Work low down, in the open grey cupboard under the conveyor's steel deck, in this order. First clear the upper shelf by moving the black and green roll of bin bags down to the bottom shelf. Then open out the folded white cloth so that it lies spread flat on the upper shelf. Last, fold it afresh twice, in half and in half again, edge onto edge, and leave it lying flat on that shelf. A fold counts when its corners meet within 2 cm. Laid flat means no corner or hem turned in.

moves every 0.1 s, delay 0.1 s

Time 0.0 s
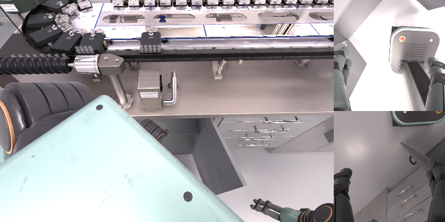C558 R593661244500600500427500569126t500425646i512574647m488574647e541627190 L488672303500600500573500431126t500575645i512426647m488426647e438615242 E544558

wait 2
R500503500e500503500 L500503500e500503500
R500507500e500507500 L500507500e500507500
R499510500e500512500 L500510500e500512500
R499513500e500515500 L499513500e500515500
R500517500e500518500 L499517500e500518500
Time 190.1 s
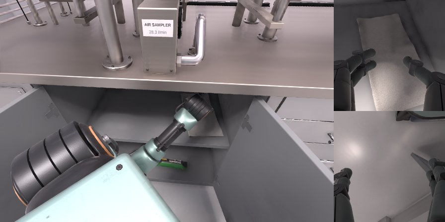C544 R593666230500600500435500576126t500425646i512574647m488574647e535632181 L538626390522566572596500472046t500532645i512469647m488469647e469627309 E550544

L501502496500508500500
L503504491500514501500
L503506489500518501500
L504506489500519500500
L503506489499518500500
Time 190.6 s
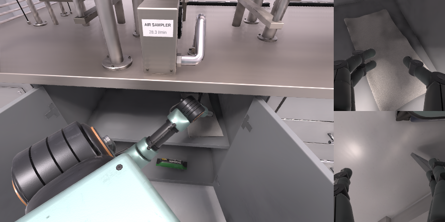C544 R593666230500600500435500576126t500425646i512574647m488574647e535632181 L540628387535566566588501453046t500532645i512469647m488470647e461626311 E550544

L503506488499518500500
L504505488499519500500
L504505489499519500500
L504506490499518501500
L504506490500518501500
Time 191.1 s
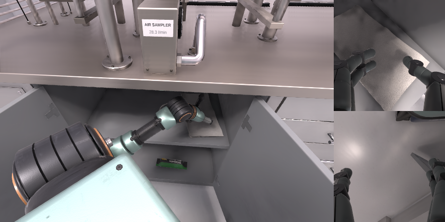C544 R593666230500600500435500576126t500425646i512574647m488574647e535632181 L543632380555568549566501425046t500532645i512469647m488470647e444619317 E550544

L504506489500519500500
L504506489499519500500
L504506490499519501500
L504505490499518501500
L504505490500518500500
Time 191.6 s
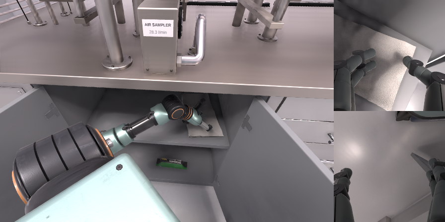C544 R593666230500600500435500576126t500425646i512574647m488574647e535632181 L545636375566569530541501409046t500532645i512469647m488470647e439614321 E550544

L505506489500518500500
L505506489499518501500
L504506490499518501500
L503507492500514500500
L502510494500510500500
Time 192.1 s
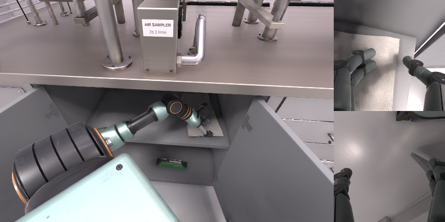C544 R593666230500600500435500576126t500425646i512574647m488574647e535632181 L548639369572569507510500401046t500532645i512469647m488470647e439613324 E550544

L501513497
L501514498
L500509492
L499503485
L498499481
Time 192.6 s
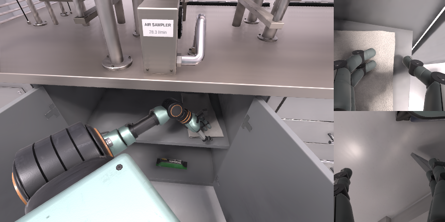C544 R593666230500600500435500576126t500425646i512574647m488574647e535632181 L548645366572569503504500400046t500532645i512469647m488469647e441616321 E550544

L499499481
L499499480
L500499481m500500499
L499499481
L499499482
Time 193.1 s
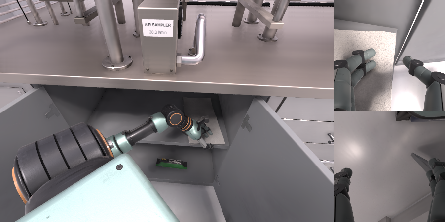C544 R593666230500600500435500576126t500425646i512574647m488574647e535632181 L548645356572569503504500400046t500532645i512469647m488469647e438617316 E550544

L499496487503500500500m500501500
L500494494508500500500
L500497497513501500500
L500501496518501500500
L500503496520500500500
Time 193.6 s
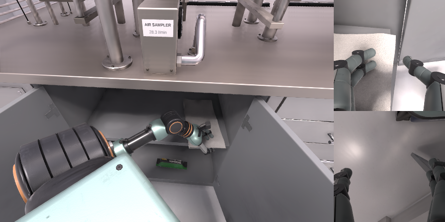C544 R593666230500600500435500576126t500425646i512574647m488574647e535632181 L548644352572569512504514401045t500532645i512469647m488470646e437620311 E550544

L500504496520500499500
L499505497520500500500
L499506499520500500500
L499507499520500500500
L498507499520501500500
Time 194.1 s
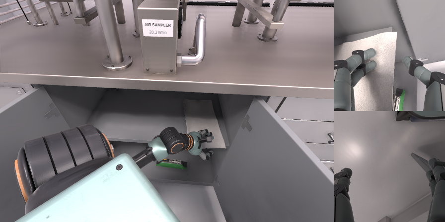C544 R593666230500600500435500576126t500425646i512574647m488574647e535632182 L548647352572560535504548412045t500532645i512469647m488470646e438626293 E550544

L498507499520501500500
L499507500519500500500
L499504500512500500500
hold
hold
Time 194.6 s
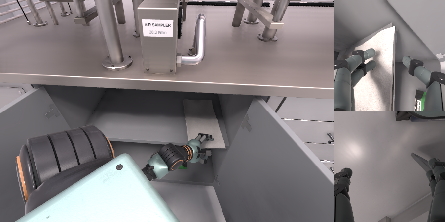C544 R593666231500600500435500576126t500425646i512574647m488574647e535632182 L547650352572548550502571429045t500532645i512469647m488470646e441628277 E550544

hold
L501498504t500496500i500505499m500504500
L501497508
L501496509t500496500i500505500m500504500
L501495507t500496500i500504500m500504500
L501495504t500496500i500504500m500504500
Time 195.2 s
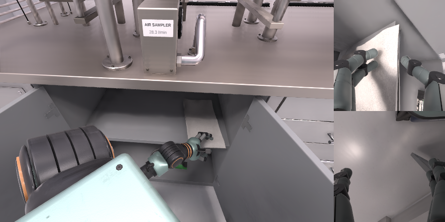C544 R593666230500600500435500576126t500425646i512574647m488574647e535632182 L547649355572548550502571429037t500528645i512474646m488474646e440628281 E550544

L500495502t500496500i500505500m500504500
L500494500t500496500m500504500
L500493499t500496500i500504500m500504500
L500494500t500496500i500505500m500504500
L500496501t500496500m500504500
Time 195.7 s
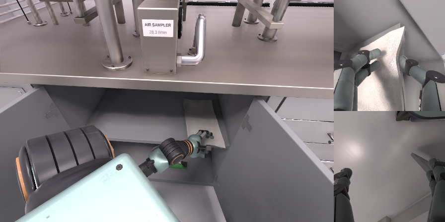C544 R593666230500600500435500576126t500425646i512574647m488574647e535632182 L548647356572548550502571429027t500523645i512479646m488479646e440628282 E550544

L500496501t500496500i500504500m500504500
L500497501t500496500i500505500m500504500
L500498501t500496500m500504500
Lt500496500i500505500m500504500
Lt500496500i500505500m500504500
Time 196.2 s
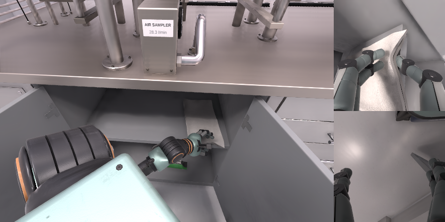C544 R593666230500600500435500576126t500425646i512574647m488574647e535632182 L548645356572548550502570429015t500517645i512485646m488484646e440628284 E550544

L500499500t500496500i500505500m500504500
Lt500496500i500505500m500504500
L500498501499500500500t500496500i500505500m500504500
L500492506493500499500t500495500i500505500m500504500
L500485512486501497500t500495500i500506500m500505500
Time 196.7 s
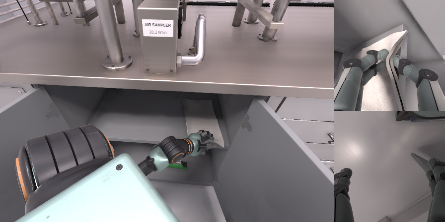C544 R593666230500600500435500576126t500425646i512574647m488574647e535632182 L548645357572548550502570429005t500512646i512491647m488489647e440628284 E550544

L500483516483502497500t500494500i500506500m500506500
L499483515483501498500t500498499i500508499m500506499
L499488510489501499500m500508499
Lm500508499
Lt500494498i500505498m500503499
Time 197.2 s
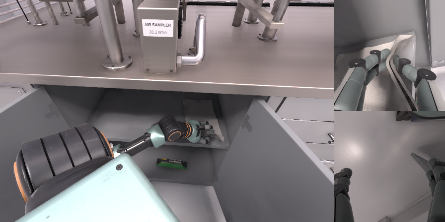C544 R593666230500600500435500576126t500425646i512574647m488574647e535632181 L548639363575556535503550414003t500513647i512495648m488492648e434620307 E550544

Lt500485494i500510495m500508495
Lt500476489i500517491m500515492
Lt500471484i500522488m500520489
hold
Lt500473485
hold
L500499500499500500500
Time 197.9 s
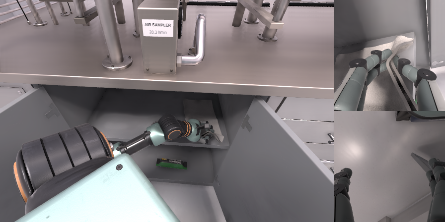C544 R593666230500600500435500576126t500425646i512574647m488574647e535632182 L548639363575556535503550413000t500512647i512496648m488494647e434620307 E550544

L500496505494500499500
L500492513486500498500
L499489518481501497500
L499489519480501498500
L499489520481500498500
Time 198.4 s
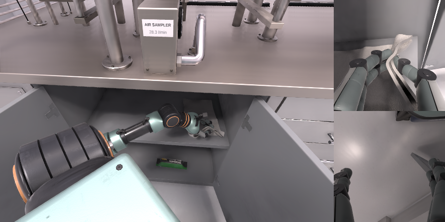C544 R593666230500600500435500576126t500425646i512574647m488574647e535632181 L548636368577560523504531405000t500512647i512497648m488495647e433614317 E550544

L500488522481500497500
L500488523481500497500i500520489
L500487525480500497500
L499488526480500497500
L499489528481500497500
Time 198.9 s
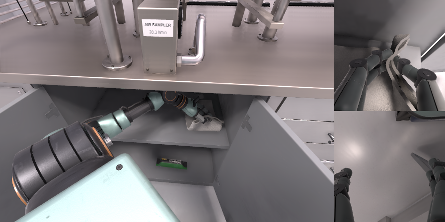C544 R593666230500600500435500576126t500425646i512574647m488574647e535632181 L548630381580560499504492400000t500512647i512497647m488496646e440606332 E550544

L500490530486500498500
L501492531492500499500
L500496535496500499500
L500499537498499499500m500517491
L500502538502500501500
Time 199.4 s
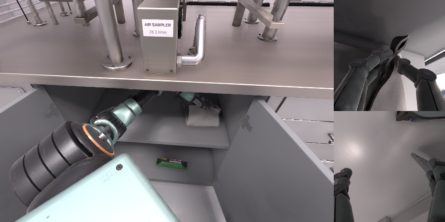C544 R593666230500600500435500576126t500425646i512574647m488574647e535632181 L547627397582557490504477403000t500512647i512498647m488496646e451604338 E550544

L500506535506500503500
L500510534511500506500
L500513532513500507500
L501509522510500506500
L500504509
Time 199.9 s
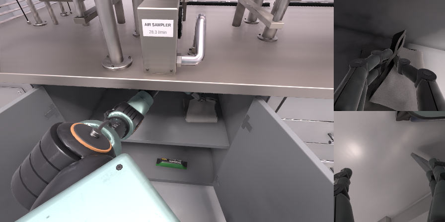C544 R593666230500600500435500576126t500425646i512574647m488574647e535632181 L547632415578563497504491401000t500511646i512497647m488496646e466599344 E550544

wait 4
L500498499
hold
L500498499
hold
hold
L499501506502500501500
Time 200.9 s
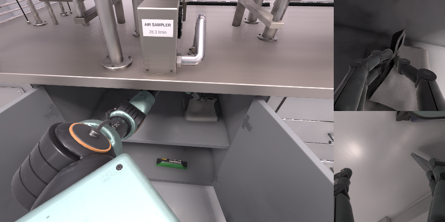C544 R593666230500600500435500576126t500425646i512574647m488574647e535632181 L547633416576564499505493400000t500511646i512497647m488496646e468598345 E550544

L499505512504499502500
L500507514505498502500
L500508513505498503500
L499508512503498503500
L499509509502498503500
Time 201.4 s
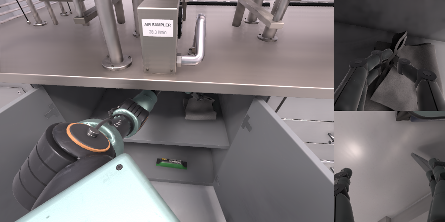C544 R593666230500600500435500576126t500425646i512574647m488574647e535632181 L547636421574567504507499400000t500511646i512497647m488496646e472596346 E550544

L500511507
L500511506501499502500
L500506504501499502500
hold
hold
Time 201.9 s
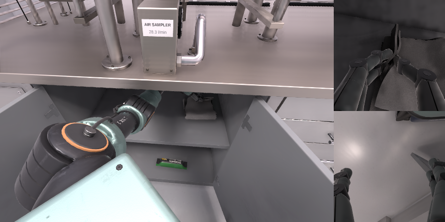C544 R593666230500600500435500576126t500425646i512574647m488574647e535632181 L547642425572569507509501400000t500511646i512497647m488496646e477593347 E550544

hold
L500498502500497500500t500474486
L500498504500494500500t500484491i500509494m500507495
L500498505501493500500t500504498i500488499m500488500
L499498505501493500500t500519499i500474499m500478500
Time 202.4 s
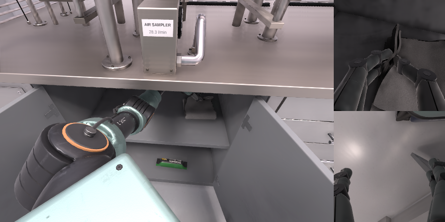C544 R593666230500600500435500576126t500425646i512574647m488574647e535632181 L547642427571570511514501401000t500511646i512496647m488495646e476594347 E550544

L499499505500493500500t500522500i500475500m500478501
L500499505500493500500t500519500i500479500m500481500
L501498505500494500500t500507500i500491500m500490500
L500498505500494500500m500496500
L500498505500493500500
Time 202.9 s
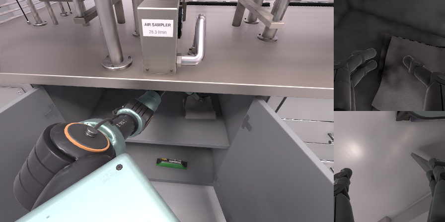C544 R593666230500600500435500576126t500425646i512574647m488574647e535632181 L547642431569570520527501404046t500532645i512469646m488470646e475596346 E550544

L500498504501493500500t500499500
L500492502
L501485501500498500500
L504479502501495500500
L507478504503491500500
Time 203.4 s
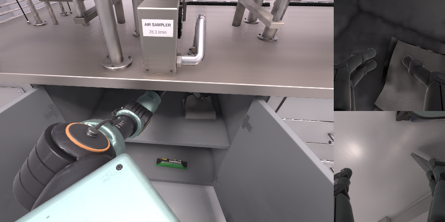C544 R593666230500600500435500576126t500425646i512574647m488574647e535632181 L547638432567570525534502406045t500532645i512469646m488470646e474597345 E550544

L509479504504488500500
L509481504504489500500
L506487503503493500500
hold
hold
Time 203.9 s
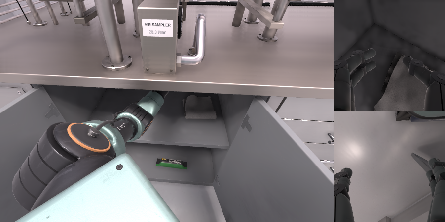C544 R593666230500600500435500576126t500425646i512574647m488574647e535632181 L551630435561568540549507413045t500532645i512469646m488470646e475599344 E550544

hold
L501501493499493502500
L502504487499486503500
L503506484499482503500
L502506485499481503500
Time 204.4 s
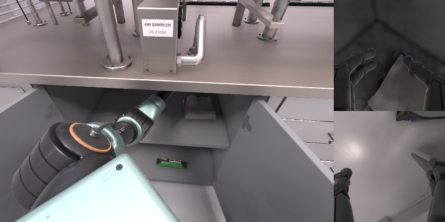C544 R593666230500600500435500576126t500425646i512574647m488574647e535632181 L551631432554570546559507420045t500532645i512469646m488470646e475602341 E550544

L502505485499482503500
L503505485499482503500
L503505486499482503500
L503506485499481503500
L502506485499481503500
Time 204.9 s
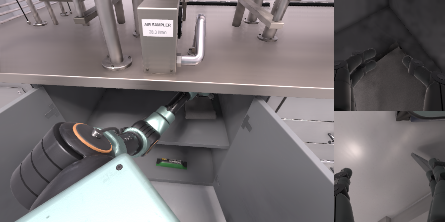C544 R593666230500600500435500576126t500425646i512574647m488574647e535632181 L552635425533573559581510443045t500532645i512469646m488470646e480610333 E550544

L502506486499482503500
L503505487499482503500
L502506489499484503500
L502509492499489503500
L501512495
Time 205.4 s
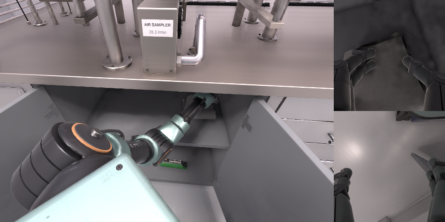C544 R593666230500600500435500576126t500425646i512574647m488574647e535632181 L552639419510576564594513470045t500532645i512469646m488470646e491612326 E550544

L500514498
L498514498500502500500
L493508497500508499500
L487503494500514500500
L484501492500518500500
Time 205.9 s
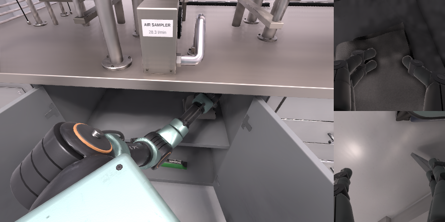C544 R593666230500600500435500576126t500425646i512574647m488574647e535632181 L551645417513576564593513465045t500531645i512469646m488470646e490614324 E550544

L483501491500519500500
L483501492499519500500
L484500492499519500500m500499500
L483500492500520500500
L484500492500519500500
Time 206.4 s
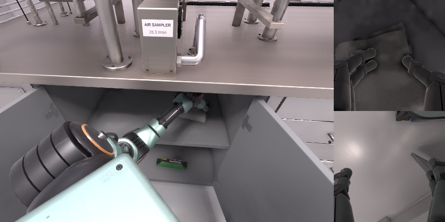C544 R593666230500600500435500576126t500425646i512574647m488574647e535632181 L543645413535576555574513434045t500531645i512469646m488470646e467617327 E550544

L484500492500519500500
L484500492499520500500t500501501m500499501
L483501492499520500500
L483500493500520500500m500499501
L484500492500519500500
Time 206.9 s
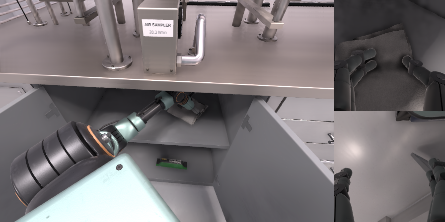C544 R593666230500600500435500576126t500425646i512574647m488574647e535632181 L536645409550576542551513415045t500531646i512469646m488470647e452612330 E550544

L484500492500519500500t500501500m500499500
L484500492500519500500
L484500493500520500500
L484500493499520501500
L484500492499519501500
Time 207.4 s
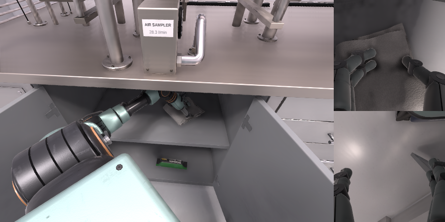C544 R593666230500600500435500576126t500425646i512574647m488574647e535632181 L528645404562576521516513402045t500531646i512469646m488469647e438602335 E550544

L484500492500519500500
L485499493500519500500t500502500
L487499492500520500500
L491499492500519500500
L495499492500519500500m500500499
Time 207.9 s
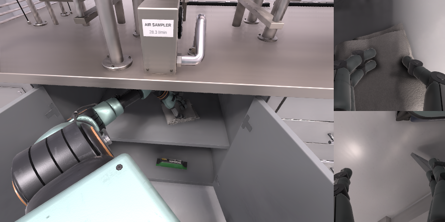C544 R593666230500600500435500576126t500425646i512574647m488574647e535632181 L522644400565576499484513402045t500531645i512469646m488469647e436598337 E550544

L498498491500518500500
L500489494500511499500
L500480497500502497500t500502500
L501478499500494497500
L503483499499490498500t500499500m500501501
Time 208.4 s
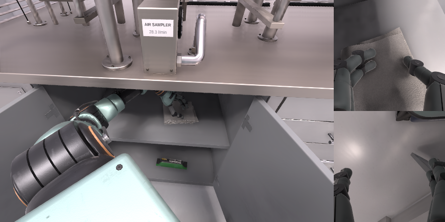C544 R593666230500600500435500576126t500425646i512574647m488574647e535632181 L521639398566574491472514405047t500533646i512469646m488469646e435595339 E550544

L506488499499486498500
L508493499500482498500
L508495498500481499500
L509495498500481499500
L509496498500481499500
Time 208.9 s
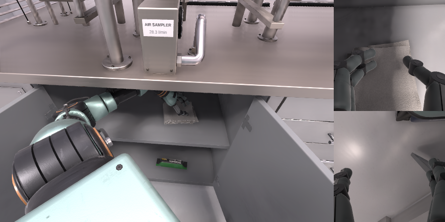C544 R593666230500600500435500576126t500425646i512574647m488574647e536632181 L525635398568573509498513401045t500532646i512469646m488470647e429592338 E550544

L509496499499481498500
L509496499499481498500
L510496498500481499500
L510496498500481499500
L509495499500481499500
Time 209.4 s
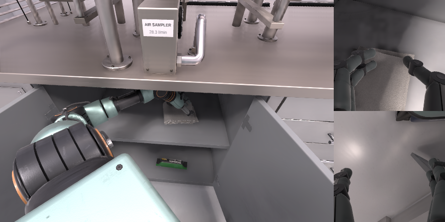C544 R593666230500600500435500576126t500425646i512574647m488574647e535632181 L530634398563572531532512406045t500532646i512469646m488470647e427594335 E550544

L509496499499480499500
L510496499500480498500
L509496498500481499500
L507496498500481499500
L504497497500481500500
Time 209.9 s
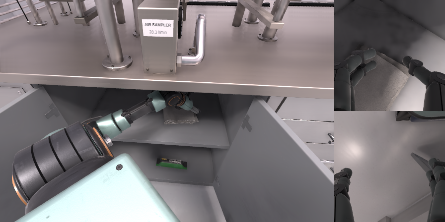C544 R593666230500600500435500576126t500425646i512574647m488574647e535632181 L534632398549571551565510424045t500532646i512469646m488470647e439609328 E550544

L501498496501481500500
L500499496501480500500
L500499496501481500500
L500499496500481500500
L500499496501481500500
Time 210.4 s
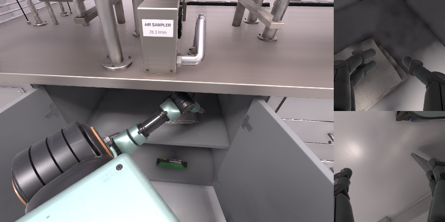C544 R593666230500600500435500576126t500425646i512574647m488574647e535632181 L534632397531570564585510448045t500532646i512469646m488470647e451619321 E550544

L500499496501480500500
L500499496501481500500
L501499496500480500500
L501499496500481501500
L500499496501481501500
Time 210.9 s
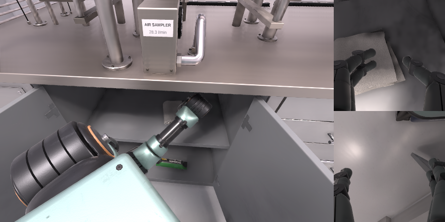C544 R593666230500600500435500576126t500425646i512574647m488574647e535632181 L534632395507570571598510480045t500532646i512469646m488470647e470625312 E550544

L500499497501482500500
L500499498501488500500
hold
hold
hold
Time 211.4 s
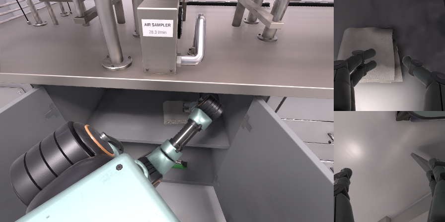C544 R593666230500600500435500576126t500425646i512574647m488574647e535632181 L533632394492569572599511500045t500532646i512469646m488470647e482626307 E550544

hold
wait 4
L485506503498502501500
L471512507496504502500
L466514508495505502500
L472512506495505502500
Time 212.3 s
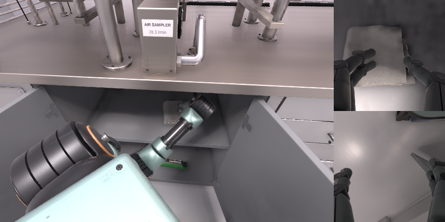C544 R593666230500600500435500576126t500425646i512574647m488574647e535632181 L526636396493571570599513496045t500532646i512469646m488470647e474626310 E550544

L480513504
L489514502
L495515500500501500500
L499512499500502500500
L503507498500507500500
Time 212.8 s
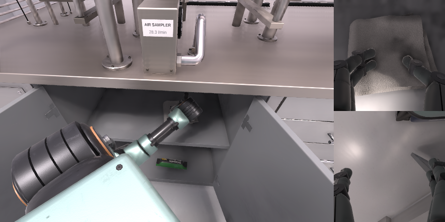C544 R593666230500600500435500576126t500425646i512574647m488574647e535632181 L519643398495574567599514492045t500532646i512469646m488470647e461624314 E550544

L507503497500514500500
L509500495500518500500
L510499493500519500500
L510500492500519500500t500502500m500500499
L509500492499519499500
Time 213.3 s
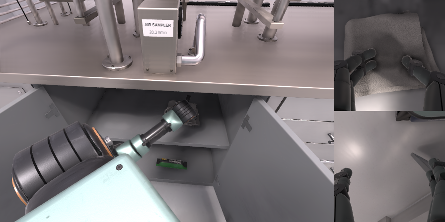C544 R593666230500600500435500576126t500425646i512574647m488574647e535632182 L524644395515573566592514464044t500531645i512469646m488469647e452623314 E550544

L509500492499520499500
L509499491500519500500
L510499490500519500500
L509499490500519500500
L509499490500519499500t500502501m500500501
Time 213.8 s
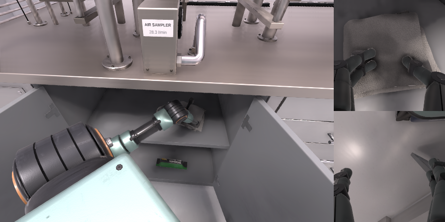C544 R593666230500600500435500576126t500425646i512574647m488574647e535632182 L529644391534574558577514438045t500531645i512469646m488469646e443619317 E550544

L509500489500519499500
L509499489500519500500
L508499489500519500500t500502500
L507499489500519500500
L505499488499518500500m500501500
